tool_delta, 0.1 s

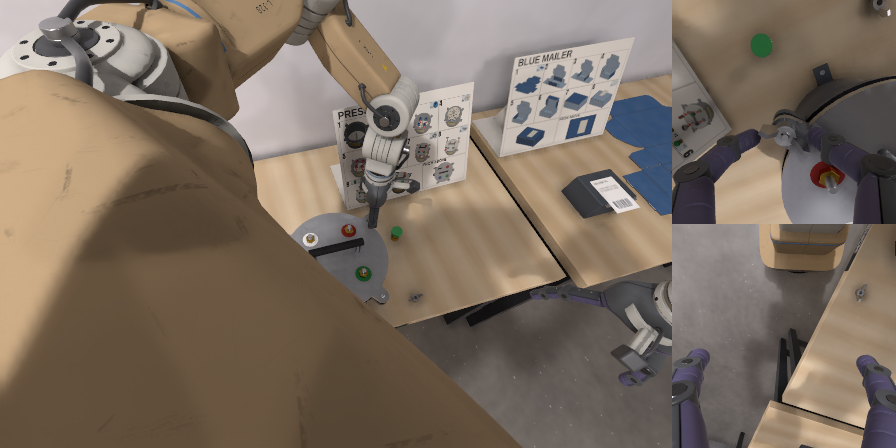R 368 461 75, 0 100 0, -57 0 82, 126, tips 0 -74 146, 0 74 147. L 87 610 379, 0 100 0, -11 0 -99, 41, tips 0 29 146, 0 -29 147. Base. Head 55 60. Camera 778, 0 87 50, 100 0 0

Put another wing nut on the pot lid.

R500500500500500500500 L501500495500500500497t500498500i500503500 B500500500
